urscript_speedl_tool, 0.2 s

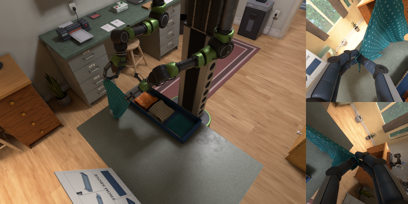R -305 687 764, -64 55 -54, -67 -74 4, 0, tips 0 -6 146, 12 4 147, -12 4 148. L -187 750 661, -83 41 -38, -3 64 77, 0, tips 0 6 146, 12 -5 148, -12 -5 147. Base. Camera 950, -5 77 64, 100 7 0

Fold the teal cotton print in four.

speedl(in_tool([-0.056, 0.018, -0.016, 0.17, 0.09, -0.50]), a=5) # right
rq_move(255) # right
set_thumb([0.000, 0.000, 0.000]) # right
set_index([0.000, 0.000, 0.000]) # right
set_middle([0.000, 0.000, 0.000]) # right
speedl(in_tool([0.052, -0.023, -0.022, -0.22, -0.06, 0.51]), a=5) # left
rq_move(254) # left
set_thumb([0.000, 0.000, 0.000]) # left
set_index([0.000, 0.000, 0.000]) # left
set_middle([0.000, 0.000, 0.000]) # left
set_base([0.000, 0.000, 0.00])
